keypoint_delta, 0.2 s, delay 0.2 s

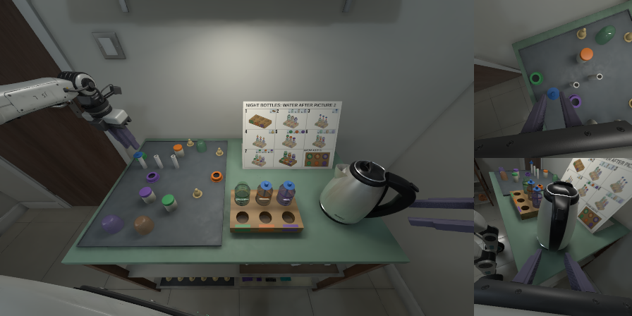R 511 429 219, -60 68 41, 57 0 82, 55. L -432 412 501, 3 98 17, 98 0 -19, 32. Base. Head 12 44. Camera 557, 0 69 72, 100 0 0

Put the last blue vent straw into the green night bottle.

R500500500 L501528502 B500500500 E499500
